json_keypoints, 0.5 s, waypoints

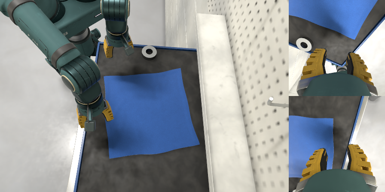R 698 -284 119, 21 -12 -97, -41 -91 2, 50. L 545 -67 118, -1 1 -100, -41 -91 0, 50. Camera 907 -334 713, -26 33 -91, 68 73 7
{"right": {"points": [672.6, -269.9, 235.9, 712.0, -252.4, 118.6, 683.6, -316.0, 120.2]}, "left": {"points": [545.5, -67.2, 237.6, 530.4, -98.3, 117.5, 559.0, -34.8, 117.7]}}

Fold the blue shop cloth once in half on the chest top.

{"right": {"points": [758.8, -288.8, 180.1, 809.8, -287.0, 67.4, 776.0, -336.8, 67.4]}, "left": {"points": [553.6, -143.5, 183.3, 536.7, -168.4, 63.3, 570.5, -118.6, 63.3]}}
